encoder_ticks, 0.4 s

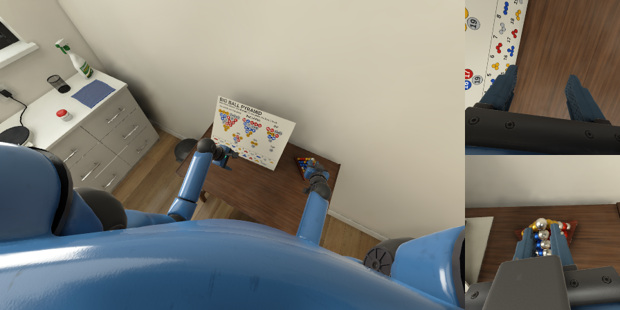R joints 21 -12 97 20 -28 -24, 525 -345 115, 84 -15 -52, -17 -99 1, 24. L joints -8 -1 101 23 -84 82, 473 72 119, 21 -42 -88, -92 22 -32, 68. Torso joints 796. Base. Head 9 62. Camera 95 9 903, 47 7 -88, 15 -99 0
2283,1914,3146,2275,1729,1776,24,1953,2035,3201,2305,1095,2981,68,796,0,0,2048,2146,2751

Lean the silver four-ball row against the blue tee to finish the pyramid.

2279,1918,3291,2139,1585,1912,82,1952,2037,3198,2305,1096,2981,68,796,0,0,2048,2146,2751
